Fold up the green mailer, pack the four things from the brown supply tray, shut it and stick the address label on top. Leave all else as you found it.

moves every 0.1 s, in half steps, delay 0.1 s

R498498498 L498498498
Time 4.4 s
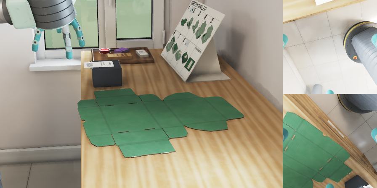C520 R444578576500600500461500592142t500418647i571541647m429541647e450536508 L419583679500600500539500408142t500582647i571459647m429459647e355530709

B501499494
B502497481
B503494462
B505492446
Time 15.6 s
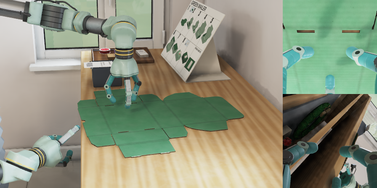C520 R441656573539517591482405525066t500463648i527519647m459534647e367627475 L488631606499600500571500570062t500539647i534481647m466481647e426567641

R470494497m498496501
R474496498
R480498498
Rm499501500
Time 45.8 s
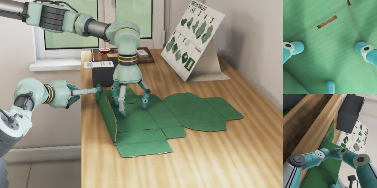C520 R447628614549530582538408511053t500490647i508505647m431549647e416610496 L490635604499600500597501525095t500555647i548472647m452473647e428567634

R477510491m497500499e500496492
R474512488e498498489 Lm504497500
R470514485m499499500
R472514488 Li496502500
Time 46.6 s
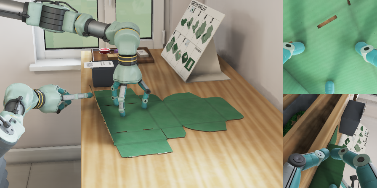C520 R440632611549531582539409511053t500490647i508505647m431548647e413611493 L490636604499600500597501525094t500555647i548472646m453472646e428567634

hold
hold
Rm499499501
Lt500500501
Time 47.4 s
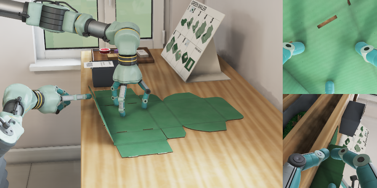C520 R439632611549531582539409511051t500490647i508505647m431545648e413612493 L490636604499600500597501525094t500555647i548472647m453472647e428567634

Rm500499500
Lm503498501
hold
Lt500500499
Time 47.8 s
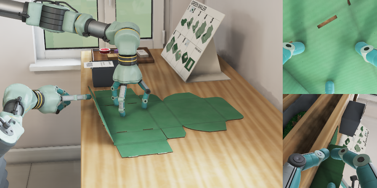C520 R439632611549531582539409511050t500490647i508505647m432543649e413612493 L490636604499600500597501525094t500555647i547472647m453472647e428567634

hold
R496500501
R492502500
R484508497 Lm502498500
R477514493
R474518488
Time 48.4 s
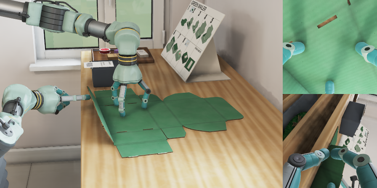C520 R438632611549531582539409511050t500490647i508505647m432543649e412612493 L490636604499600500597501525094t500555646i548472647m453472647e428567634

R476520489
R481520492
R485518495
hold
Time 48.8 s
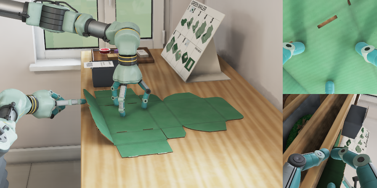C520 R435636609548531582539409511051t500490647i508505647m432543648e408615491 L490636604499600500597501525094t500555646i547473647m453472646e428567634

R494504499
Lt500500501m502499501
hold
hold
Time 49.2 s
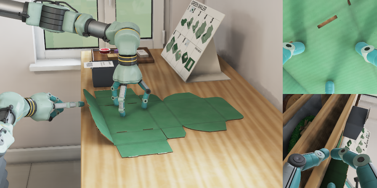C520 R434638609548531582539409511051t500490647i508505647m432543648e407616491 L490636604499600500597501525094t500555647i547473647m452472647e428567634

Li497502500
L496510501t500495500i494504500m506502500
L496506501t500489500i489506500m511506500
L496502501t500489500
L498498502t500489500i489506500m510506500
L501494504t500498500i497502500m503502500
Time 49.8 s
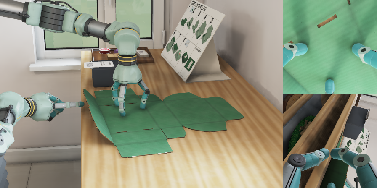C520 R434638609548531582539409511051t500490647i508505647m432543648e407616491 L490635603499600500597501524080t500548647i542476647m458475647e428567634

L507494508t500484496i481511495m520512495
L510494508t500471491i466520486m535520486
L515494507t500466487i461523480m539523480
L515494507500502498500t500509503i512493504m489494504
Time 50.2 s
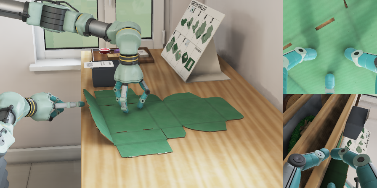C520 R434638609548531582539409511051t500490647i508505647m432543648e407616491 L492635604499600500597501524038t500530644i522487642m478487642e428566633

L515496507m475486511
L512498509
L509500506
L505502505t500501500
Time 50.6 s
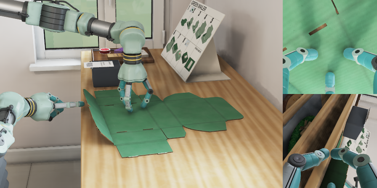C520 R434638609548531582539409511051t500490647i508505647m432543648e407616491 L495635605500600500597500524054t500536647i530483646m470483646e428565628

L500506502t500500499
L496508501500500500500t500501500
L494510501
L494510501t500501500
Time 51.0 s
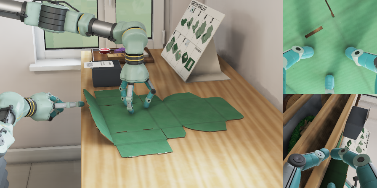C520 R434637609548531582539409511051t500490647i508505647m432543648e407616491 L496636606500600500597500523061t500538646i534480646m467480646e429565625

hold
Lm498500501
Lt500501500
Li500500501
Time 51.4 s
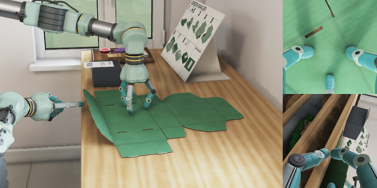C520 R433638609548531582539409511051t500490647i508505647m432543648e407616491 L496636606500600500597500523061t500539646i534480646m467480646e429565623

hold
Rm498502499
Rm497500498
Rm514489505 Lm497501501
Rm519486507
Rm520486506
Rm520487503
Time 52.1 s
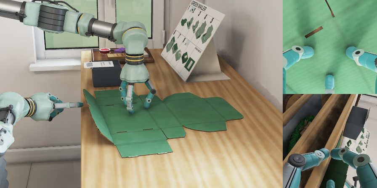C520 R434637609548531582539409511043t500490647i508505647m441536652e407616491 L496636606500600500597500523062t500539646i534481646m467480646e429565623

Rm521487501
Rm521488500 Lm496500501
Rm521488498 Lm496500502
Rm520488496
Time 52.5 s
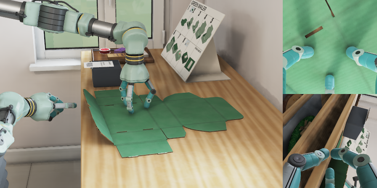C520 R434637609548531582539409511024t500490647i508505647m465520655e407616491 L496636606500600500597500523062t500539646i534481646m467481646e429565623

Rm517490495 Li500499501
Rm512493495
Rm509495495
Lm495500501
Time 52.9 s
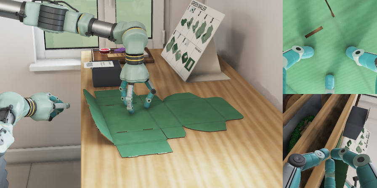C520 R433637609548531582539409511007t500490647i508505647m486508650e407616491 L496635606500600500597500523062t500539646i534481647m467481647e429565623

hold
R500498500
R505496497
R510494492498500498500
R520490486497498495500
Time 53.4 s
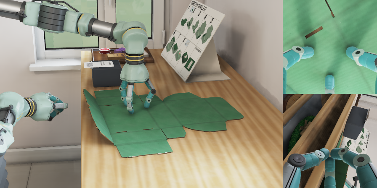C520 R434637609548531582539409511003t500490647i508505647m491505647e407616491 L496635606500600500597500523062t500539646i533481647m467480646e429565623

R524488483495498493500 Lm495500502
R529488480495498493500 Li501499501
R529488480495498493500
R529488480495498493500 L494512501
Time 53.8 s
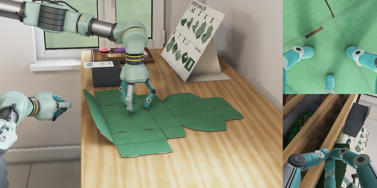C520 R437636606549531582536408514003t500490647i508505647m491505647e410612488 L496635606500600500597500523062t500539646i533481647m467480647e429565623

R527486479495498493500 Lm494500501
R525486481495498493500
R525484481495498493500e512480482
R527486481495498493500
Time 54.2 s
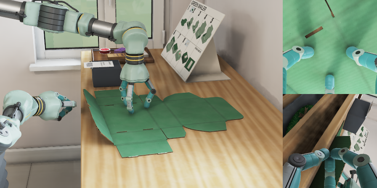C520 R442634602549531581532407516003t500490647i508505647m491505647e413608485 L496635606500600500597500523062t500539646i533481647m467480647e429565623

R527486479495498493500 Lm494500501
R529484480495498493500
R529484480495498493500e522464482 Li502499501
R529484480495498493500e528460486
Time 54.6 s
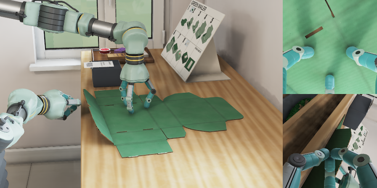C520 R447632599549531581528406519003t500490647i508505647m491505647e415605482 L496635606499600500597500523062t500539646i533481647m467480646e429565623

R528484484493498492500e531456488 Lm493500502
R531486488491498494500e538452496
R534488495489496495500e542446505
R537492500487496495500m499501500e544444512
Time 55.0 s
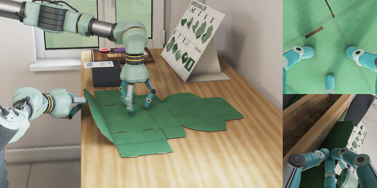C520 R452630596550532581524405522003t500490647i508505647m492505646e419598480 L496635606499600500597500523062t500539646i533481647m467481647e429565623

R536492504487496495500m497501501e546442516
R536490506486496499500m496501501e547438521
R536486506485498501500m495502502e548430525
R535482508485498505500m494502502e551420530
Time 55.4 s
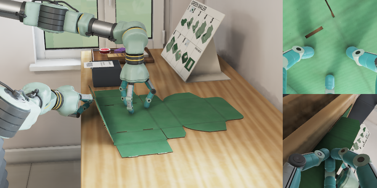C520 R458629596549536579521407530003t500491647i508505647m492505646e426589482 L496635606500600500597500523062t500539646i533481647m467481647e429565623

R532480511484500507500e555406539 Li503499500
R534482512486500509500m494504503e559388550
R534484512486500509500m495505503e556374560 Lm492500501
R537490510486500509500m497507503e550372568
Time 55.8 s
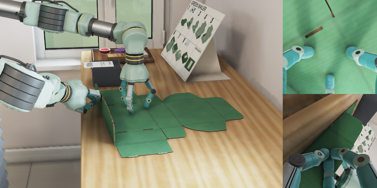C520 R463626597547544576523410538004t500491647i508505647m490504647e435575487 L496635606500600500597501523062t500539646i534481646m467481647e429565623

R539494511484500509500m499507502e541378575 Li502499501
R537500508484500509500m500506501e530390576
R539502509486500509500m499504501e522402578
R537506510486500509500m496502501e514414583
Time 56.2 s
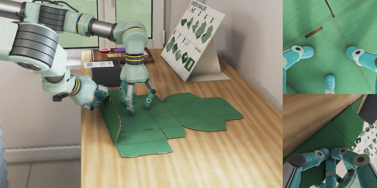C520 R469626598545552573528415545003t500491647i508505647m493507647e442555498 L496636606500600500597500523062t500539646i534481646m466481646e429565624

R537512510486500509500m493499502e509430582 Le498510491
R533514509486500509500m490496502e505444581
R531516509486500507500m491493501e501458572
R525516508489502506500m492493500e499470561 Lm494499502
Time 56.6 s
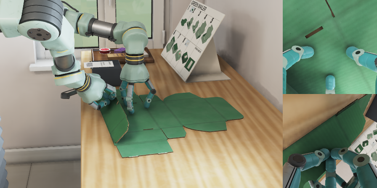C520 R474628600541560568532420551004t500491646i508505647m491507647e444542510 L496636606500600500597500523062t500539646i534481646m465481646e429565623

R521516507489502504500m493493501
R515514505
Rm494494503 Lm497496501
Rm496495503 Lm498496501
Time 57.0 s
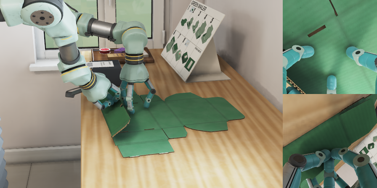C520 R477629601540565565534424555002t500493645i508505647m491503646e444536519 L496635606500600500597500523063t500539646i534481647m464483647e429565623

R508510502500500502500 Li501497501m498495501
R505512503m500504501 Lm499495501
Rm498506501 Lm499494501
Rm497508501 Lm500494501
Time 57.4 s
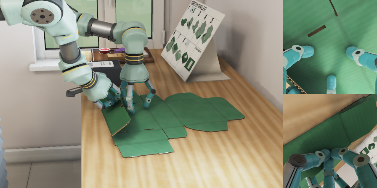C520 R477628601540565565534424556001t500493646i508505647m492503646e444536519 L496635606500600500597500523063t500539646i535481647m464483647e429565622

R502506502502502498500m495507502 Li500497501
R498498502505502497500m494504503 Lm500494501
R490490498510502494500m494499503 Lm501493501
R481482494512500492500
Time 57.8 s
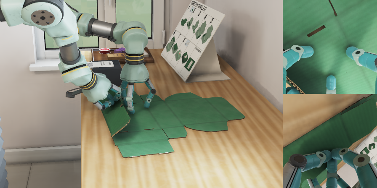C520 R477629600540565565534424555003t500495644i508506647m492510647e444537518 L496635606500600500597500524064t500539646i535481647m464482647e429565622

R467480491516500491500m501495500 Lm502494501
R457480489516500491500m501492499 Li499498500
R452488487519500490500m502489497 Lm502495501
R450496487517498489500m501490497 Li499499500
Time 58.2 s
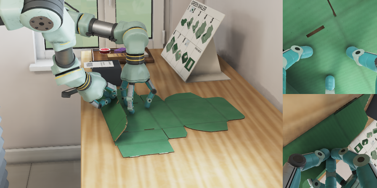C520 R474626599543558569530418549003t500491647i508505647m492506647e444539512 L497635606500600500597500524064t500539646i535479647m465480647e429564623

R452506487517498489500m500494498 Li498499500
R454510488517500489500m499500500 Lm502496501
R455516490516500491500m499505501e490582451 Li497500501
R455520490516500491500m498509501e486594444 Lm503496501
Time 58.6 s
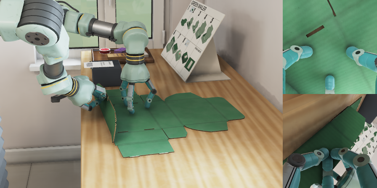C520 R466625597546548575525412541003t500489647i508505647m492500646e444546505 L497635606500600500597500524064t500539646i535479646m465480647e429564623

R461520491514500493500m498511501e483592449
R468518495512500492500m499503501e482578461 Li497500500
R482508498m500498500e487550477 Li496500500
R489504502m501495500
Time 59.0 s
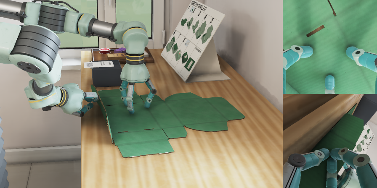C520 R460629595548540578521408534006t500490647i508505647m491510647e441560497 L496635606500600500597500524064t500539646i535480647m465480647e429565623

Li496501500
hold
Lm503497500
Li495501500
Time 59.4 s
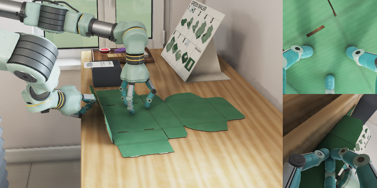C520 R458629596549538579520407532004t500490647i508505647m491505647e440564495 L496635606500600500597500524064t500539646i535480647m466480647e429565623

R500498500 Lm504497500
R504496499500498500500
R511492498500496502500 Li495501500
R519486498498492502500
R528482496496490501500
R532480495493490503500 Lm504498501
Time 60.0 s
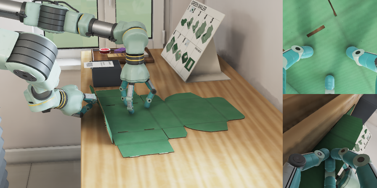C520 R460629595547538580520408533003t500490647i508505647m492505647e440562494 L496635606500600500597500524063t500539646i535480647m466480647e429565623

R532482493493490505500m499500500 Li494501500
R532484493491490504500m498500500
R533488491489490506500m497501500
R531490488487490505500m495502501
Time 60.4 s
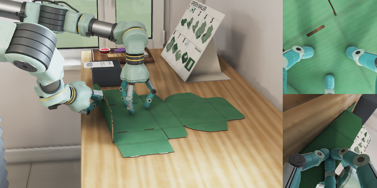C520 R465626594541542581520409537002t500490647i508505647m493504646e441556493 L496635606500600500597500524062t500539646i533481647m467480647e429565623

R532492486487490505500m494502502 Lm503498500
R533494483487490505500m494502503 Li497501499
R533498481486492507500
R533500479486492507500m498500502
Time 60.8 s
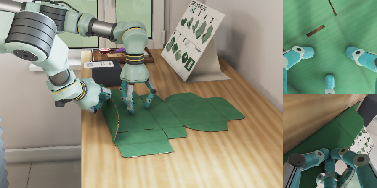C520 R470625592535549580520413545005t500490647i508505647m490506647e441550492 L496635606500600500597500524061t500539646i533481647m466480647e429565623

R533502479484492507500m499499502
R531504478485492505500m500498501 Li499500500m502498501
R529504480485492505500m500497500 Li500500501
R525506481485494505500
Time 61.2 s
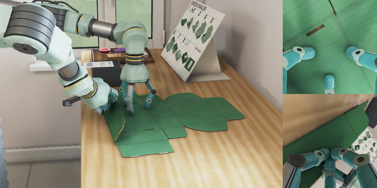C520 R476626588530557577520418553003t500490647i508505647m492505647e441546492 L496636605500600499597500524060t500539646i531481646m467480646e429565623

R525508481485494505500m497497499
R525510481485494505500m495498499 Li501499501m501498501
R525512481485494505500m494499499
R525512481485494505500m497501500 Li502499501
